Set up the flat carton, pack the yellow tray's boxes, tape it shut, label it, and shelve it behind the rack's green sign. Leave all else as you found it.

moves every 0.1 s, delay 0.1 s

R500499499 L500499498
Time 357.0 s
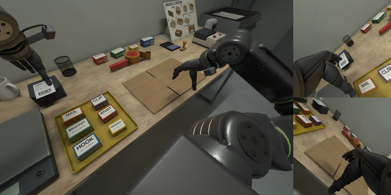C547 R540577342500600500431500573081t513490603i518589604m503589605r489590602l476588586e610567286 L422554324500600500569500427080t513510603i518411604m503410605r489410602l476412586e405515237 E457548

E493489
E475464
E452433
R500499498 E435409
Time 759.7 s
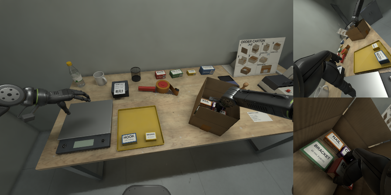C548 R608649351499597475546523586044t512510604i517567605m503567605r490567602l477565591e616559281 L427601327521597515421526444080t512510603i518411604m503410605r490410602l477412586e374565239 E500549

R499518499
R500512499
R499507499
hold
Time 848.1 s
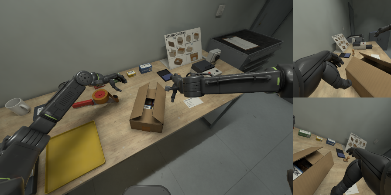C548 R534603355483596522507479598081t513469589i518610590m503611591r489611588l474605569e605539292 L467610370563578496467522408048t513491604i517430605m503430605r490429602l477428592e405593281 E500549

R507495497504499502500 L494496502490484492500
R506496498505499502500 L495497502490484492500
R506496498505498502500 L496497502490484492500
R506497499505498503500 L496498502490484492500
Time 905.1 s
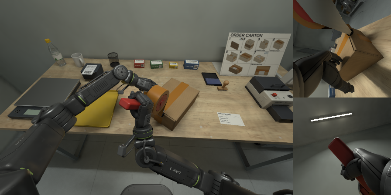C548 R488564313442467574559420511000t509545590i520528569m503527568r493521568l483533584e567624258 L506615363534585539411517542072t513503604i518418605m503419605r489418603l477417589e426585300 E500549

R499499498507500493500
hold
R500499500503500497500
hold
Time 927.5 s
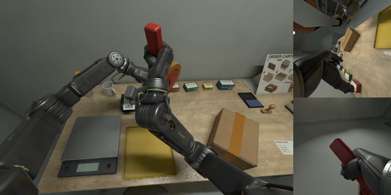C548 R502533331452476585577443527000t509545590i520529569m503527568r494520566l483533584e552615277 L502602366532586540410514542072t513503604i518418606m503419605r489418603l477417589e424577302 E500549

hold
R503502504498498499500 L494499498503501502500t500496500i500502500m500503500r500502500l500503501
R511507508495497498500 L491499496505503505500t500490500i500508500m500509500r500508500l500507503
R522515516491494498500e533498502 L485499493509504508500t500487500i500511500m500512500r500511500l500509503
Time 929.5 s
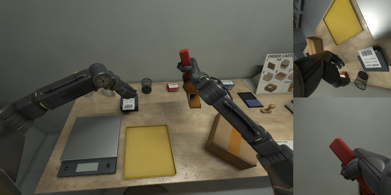C548 R538575367425532558542455579000t509545590i520528569m503527568r494520566l483533584e609594269 L476607356508557582439438549034t512484604i518437605m503437605r489436603l477434592e400572289 E500549

R529536521497492484500 L491510488514507512500
R529537521497492484500 L491513487514507513500
R530538521497492484500 L492515487514506513500
R528540520497492483500 L493518486514506513500
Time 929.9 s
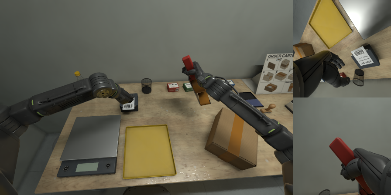C548 R548588375427546550527452584000t509545590i520528569m503527568r494520566l483533584e614584271 L473610352507544590453422542034t512484604i518437605m503437605r489436603l477434592e397574286 E500549

R526543518498492483500 L494520487514506512500
R523543516498493483500 L495523487514507512500
R521543514499494483500 L496526488514507512500
R519544512499495482500 L496528487514507513500
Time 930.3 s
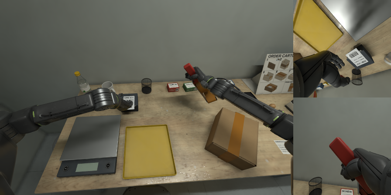C548 R556603381431559542511451586000t509545590i520528569m503527568r494520566l483533584e614575277 L471617349509530595467411531034t512484604i518437605m503437605r489436603l477434592e396578283 E500549

R518546511500496482500e486498520 L495528486515506513500
R516548511500496481500 L495529485515506512500
R514549510500496481500 L495530484514506512500
R513550508500497481500 L496533484514507512500
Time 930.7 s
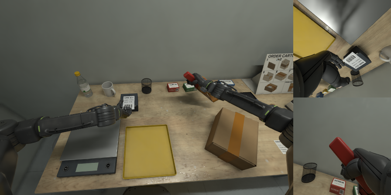C548 R563619385441571539497450586000t509545590i520528568m503527568r494520566l483533584e609576283 L470626345512515598483403517034t512484604i518437605m503437605r489436603l477434592e396584279 E500549

R512550506500497482500 L496533484514507512500
R510544503500498484500 L498529486512506510500
R508535501500498487500 L499522489509504508500
R504521499501499491500 L500513492506502505500
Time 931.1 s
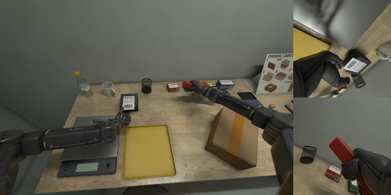C548 R567636388452580537485451586000t509545590i520528568m503528568r494520566l483533584e603580287 L469636341518503598496400504034t512484604i518437605m503437605r489436603l477434592e397590275 E500549

hold
hold
hold
hold
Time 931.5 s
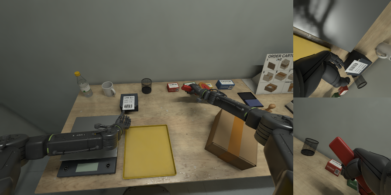C548 R568640388456582537482452586000t509545590i520528568m503528568r494520566l483533584e601582287 L470638340519500598500400500034t512484604i518437605m503437605r489436603l477434592e397591275 E500549

R500498498500500498500
L499499499
L498499499
hold
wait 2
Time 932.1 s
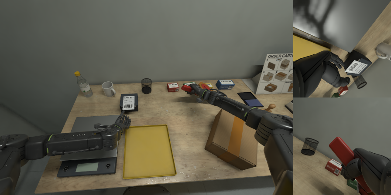C548 R568641388456582537482452586000t509545590i520528568m503528568r494520566l483533584e602582287 L469638340519500598500400500034t512484604i518437605m503437605r489436603l477434592e397591275 E500549

R499501498500500497500 L499499499
R500506498500500496500
R500512498501500495500
R501516498501501494500
R502518498501501493500
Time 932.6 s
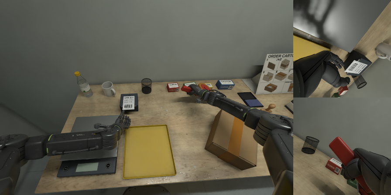C548 R568643388458583537481452586000t509545590i520528568m503528568r494520566l483533584e600584288 L469638340519500598500400500034t512484604i518437605m503437605r489436603l477434592e397591275 E500549

R503519498501501493500
R502519498501501493500
R502520498500501493500
R501520499500501493500
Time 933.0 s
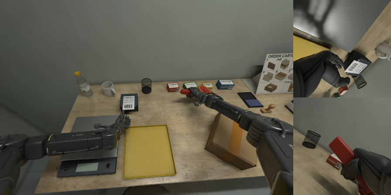C548 R570650388463585538479453586000t509545590i520528568m503528568r494520566l483533584e596588288 L469638340519500598500400500034t512484604i518437605m503437605r489436603l477434592e397591275 E500549

R500520499501501493500
R499519499501500493500
R500518498501500492500
R501515499
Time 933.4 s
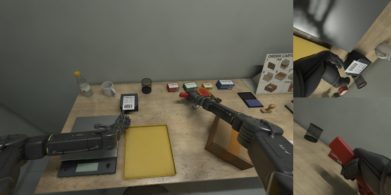C548 R570658388468587538477454585000t509545590i520528568m503528568r494520566l483533584e591591289 L469638340519500598500400500034t512484604i518437605m503437605r489436603l477434592e397591275 E500549

R501512498500500494500
R500507499
R500503499500501497500
hold
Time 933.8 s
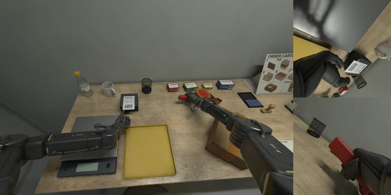C548 R571662388473588538474455586000t509545590i520528568m503528568r494520566l483533584e587593290 L469638340519500598500400500034t512484604i518437605m503437605r489436603l477434592e397591275 E500549

hold
hold
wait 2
R499497498501500500500
R499497499
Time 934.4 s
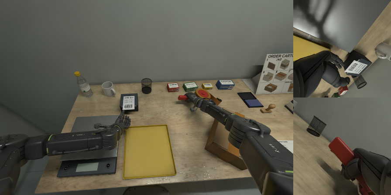C548 R571662388474589538474455586000t509545590i520528568m503528568r494520566l483533584e587593290 L469638340519500598500400500034t512484604i518437605m503437605r489436603l477434592e397591275 E500549

hold
hold
hold
Rt495510496i498500508m501503517r499506513l499514506
Rt503476514i497520532m500527537r496532536l494521508
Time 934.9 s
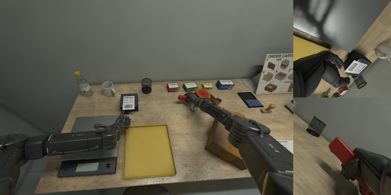C548 R570662388474588539475455586000t509545590i520528568m503528568r494520566l483533584e587593290 L469638340519500598500400500034t512484604i518437605m503437605r489436603l477434592e397591275 E500549

Rt504481513i498529536
Rt503490507i498527529
Rt501507499i500507507m499511508
R500498498t500515495i500490496m500497499
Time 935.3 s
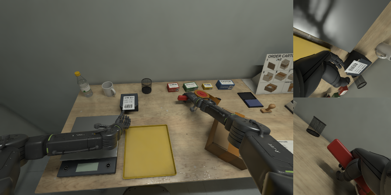C548 R570662388474588539474455585014t513527603i517554604m503553604r490551601l477553592e587593290 L469638340519500598500400500034t512484604i518437605m503437605r489436603l477434592e397591275 E500549

Rt499510496m500496498
Rt498502499i500492498m500494499r500497500l500496500
Rt499496502i500499501m500497501r500495500l500495500
Rt500494502i500502502m500499501
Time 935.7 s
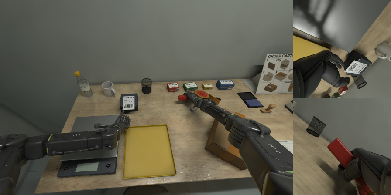C548 R570662388474588539475455585000t512533601i517544601m503548603r490550602l476552592e587593290 L469638340519500598500400500034t512484604i518437605m503437605r489436603l477434592e397591275 E500549

Rt501495502i500505503m500501501
Rt501496501i500505502
Rt501497501i500505502m500502501
R499499498500500501500t500499500i500501500m500501500 L500502500
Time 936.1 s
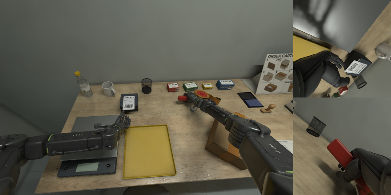C548 R570662388474588539474455585010t512526603i517549604m503548604r490547602l477549592e587593290 L469638340519500598500400500034t512484604i518437605m503437605r489436603l477434592e397591275 E500549

R499497498t499502500i500497499m500499500 L499506503
R499496498t499502499i500497498m500500499r500501500l500501500 L500512506
R500494498t499501499i500499499m500501499r500502500l500502500 L500517509
R500494498t500499500i500502500m500503500r500503500l500503500 L502519510e510505507
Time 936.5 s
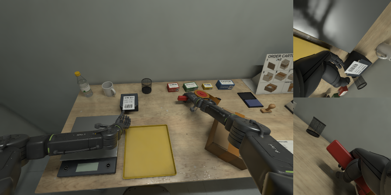C548 R570662388473588539475454585010t512525603i517547603m503548604r490547602l477549592e588593290 L469641341519500598500400500034t512484604i518437605m503437605r489436603l477434592e399592275 E500549

R500493498t500498500i500504501m500504501r500504500l500504500 L503518511
R500493498t500490501i500513502m500513501r500513500l499511500 L504515511
R500492497t501482501i500518502m500516501r500518500l499516501 L503511512
R499488497t501474500i500522502m500519501r500522500l500522500 L502508512
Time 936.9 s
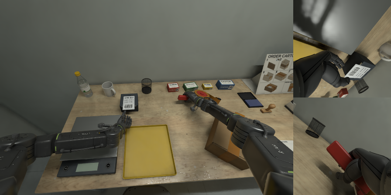C548 R570660388473588539475454585024t512519604i517555604m503556605r490555602l476557592e590592289 L470647345519499598500400500034t512484604i518437605m503437605r489436603l477434592e402594277 E500549

R500483496t501473499i500522501m500519501r500517501l500520498 L502505514
R500477494t501483499i500520500m500521500r500516500l500517495 L503504514
R500471491t500490498m500519499r500518500l501512494 L503502515
R500464489t500497499i500508499l501509495 L503501513
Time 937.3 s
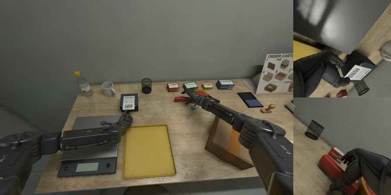C548 R571654387473588539475454585078t513492604i517583606m503581606r490578603l476580590e598588287 L471649350519500598500400500034t512484604i518437605m503437605r489436603l477434592e405595280 E500549

R500460487i500505499l501506497 L501500512
R502457485m500502500l500505497 L500500510
R506455485 L500500509
R511454484 L500500508
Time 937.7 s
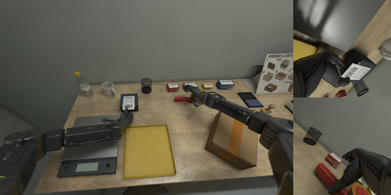C548 R571642384474588539475454585081t513489603i517588605m503590605r490590602l477586587e608579283 L472649355519500598500400500034t512484604i518437605m503437605r489436603l477434592e406594281 E500549

R515452481 L500500508
R514460482l499502499 L500499507
R509474487 L499499505
R504488494
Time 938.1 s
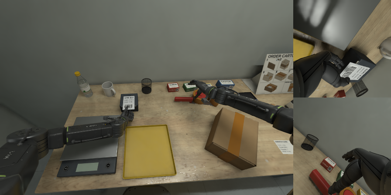C548 R575627378474588540475454585081t513489603i517588605m503590605r490590602l477586587e616567278 L472649357519500598500400500034t512484604i518437605m503437605r489436603l477434592e407594283 E500549

hold
hold
hold
hold
